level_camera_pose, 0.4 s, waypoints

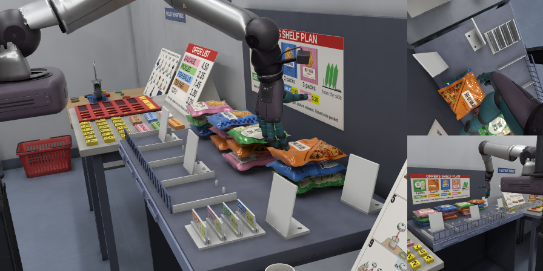R 191 345 1156, 56 65 52, -47 76 -44, 96, tips 15 -22 118, 21 112 121, 4 112 123, -12 112 119, -28 108 100. Base. Camera 527, -3 30 95, 100 8 0
R548586539556565552453576456096t500500500i500500500m500500500r500500500l500500500 B500500500

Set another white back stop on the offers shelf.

R545587531519573565480568429092t500510505i500480504m499480502r500480503l501483508
